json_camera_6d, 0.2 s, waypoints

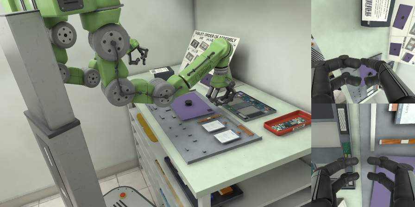R 300 -1 1039, 14 88 46, -93 27 -23, 15, tips 18 -16 130, 18 16 131, -18 16 131, -18 -16 131. L -69 -228 1279, 59 73 35, 79 -60 -9, 0, tips 0 0 147, 18 -11 108, -18 -11 108, -18 11 109. Base. Camera 540, -12 -89 -45
{"right": {"position": [0.300, -0.001, 1.039], "rotation": [0.330, 0.402, -0.854, -0.934, 0.270, -0.233], "gripper": 0.015, "thumb": [0.018, -0.016, 0.130], "index": [0.018, 0.016, 0.131], "middle": [-0.018, 0.016, 0.131], "ring": [-0.018, -0.016, 0.131]}, "left": {"position": [-0.069, -0.228, 1.279], "rotation": [-0.147, -0.335, 0.931, 0.793, -0.602, -0.091], "gripper": 0.000, "thumb": [0.000, 0.000, 0.147], "index": [0.018, -0.011, 0.108], "middle": [-0.018, -0.011, 0.108], "ring": [-0.018, 0.011, 0.109]}, "base": [0.000, 0.000, 0.000]}

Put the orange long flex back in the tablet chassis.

{"right": {"position": [0.269, 0.012, 1.020], "rotation": [0.335, 0.404, -0.851, -0.935, 0.256, -0.246], "gripper": 0.015, "thumb": [0.018, -0.016, 0.130], "index": [0.018, 0.016, 0.131], "middle": [-0.018, 0.016, 0.131], "ring": [-0.018, -0.016, 0.131]}, "left": {"position": [-0.069, -0.229, 1.278], "rotation": [-0.148, -0.336, 0.930, 0.794, -0.602, -0.091], "gripper": 0.000, "thumb": [0.000, 0.000, 0.147], "index": [0.018, -0.012, 0.108], "middle": [-0.018, -0.011, 0.108], "ring": [-0.018, 0.011, 0.109]}, "base": [0.000, 0.000, 0.000]}
